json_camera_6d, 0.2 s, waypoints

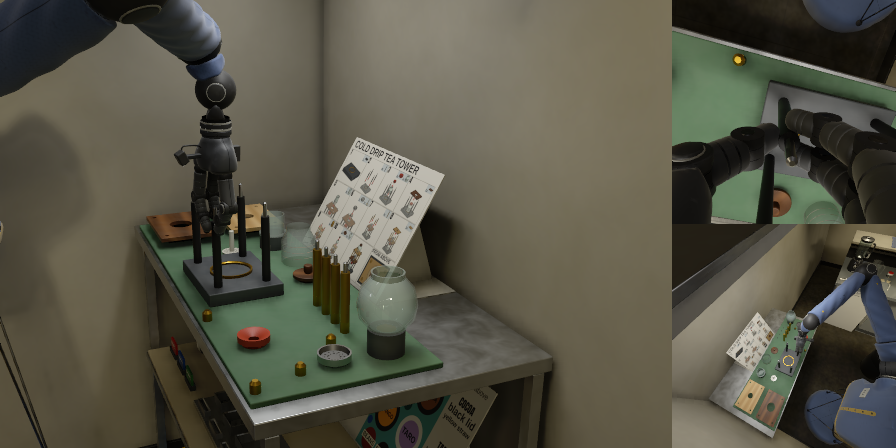R -237 -2 1513, -4 95 32, -57 -29 77, 3, tips 0 -14 176, 15 10 178, -15 12 177. Base. Camera 643, 1 -95 -31
{"arm": {"position": [-0.237, -0.002, 1.513], "rotation": [-0.821, 0.147, -0.552, -0.569, -0.285, 0.771], "gripper": 0.003, "thumb": [0.000, -0.014, 0.176], "index": [0.015, 0.010, 0.178], "middle": [-0.015, 0.012, 0.177]}, "base": [0.000, 0.000, 0.000]}

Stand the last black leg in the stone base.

{"arm": {"position": [-0.239, -0.002, 1.513], "rotation": [-0.904, 0.101, -0.416, -0.426, -0.311, 0.850], "gripper": 0.000, "thumb": [0.000, -0.003, 0.171], "index": [0.015, 0.002, 0.174], "middle": [-0.015, 0.003, 0.174]}, "base": [0.000, 0.000, 0.000]}
